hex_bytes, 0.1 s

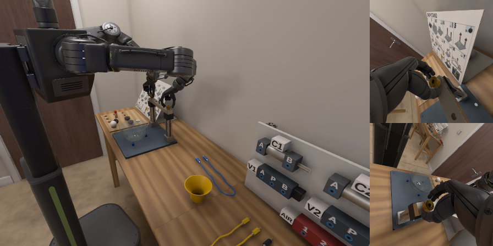R -85 361 956, 0 100 0, -98 0 22, 35, tips 13 16 104, 20 62 105, 6 63 105, -8 34 55, -18 33 50. L -210 362 1151, 0 100 0, 54 0 -84, 34, tips 13 -16 104, 20 -63 105, 5 -63 105, -9 -34 56, -18 -33 50. Base. Camera 590, 1 44 90, 100 -2 0

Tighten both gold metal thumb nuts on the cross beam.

7FA7FC7FC7FB80381C93680080080080080080080080080080080080080080080080680C7FE8017FC81C9697F07F180080080E80080380E800800800800800800800800800800
